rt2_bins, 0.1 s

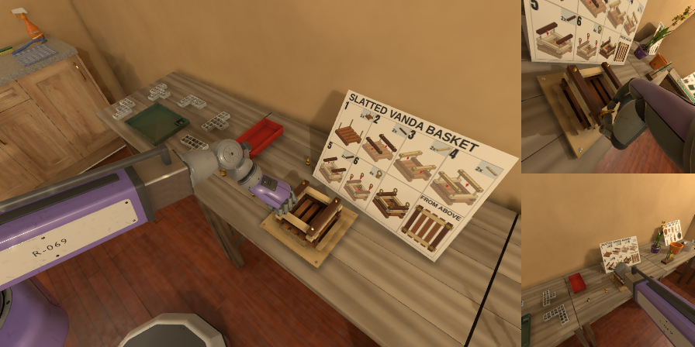R 606 -269 881, 0 2 -100, 29 -96 -2, 0, tips 17 38 103, 19 59 104, 6 36 87, -8 31 78, -18 32 70. Base. Camera 262 -527 1485, 51 45 -73, 54 -83 -14

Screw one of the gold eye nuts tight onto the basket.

0 128 129 128 128 129 84 253 128 128 128 128 128 128 128 128 128 128 128 128 128 128 128 128 128 128
